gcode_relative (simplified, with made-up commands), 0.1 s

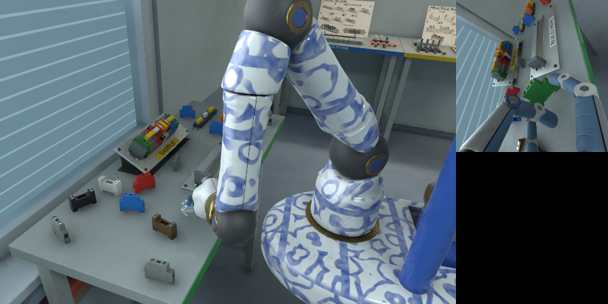R 379 11 69, 46 -80 -38, -23 31 -92, 56, tips 0 28 103, 35 19 147, -35 19 147. Base. Camera 185 648 551, 19 -85 -49, -97 -23 4

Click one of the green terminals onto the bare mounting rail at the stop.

G91 G1 X-1.1 Y1.6 Z-8.0 A-2.0 B-1.6 C1.5 S41.1
